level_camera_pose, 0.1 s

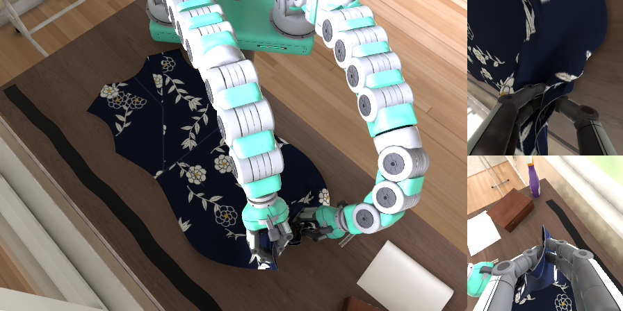R 95 853 166, 18 82 -54, -96 2 -29, 0, tips 0 -10 146, 12 6 147, -12 5 146. L 199 1070 281, -61 79 9, 53 49 -69, 0, tips 0 11 146, 12 -5 147, -12 -5 148. Camera 1878, 1 91 42, 100 -2 0
R524713292518582446404502471000t500500500i500500500m500500500 L550768320439579509553549431000t500500500i500500500m500500500

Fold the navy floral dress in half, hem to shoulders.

R524712292518581445404502471000t500527484i500479489m500482490 L553767323438577515548552430000t500487494i500510495m500511495
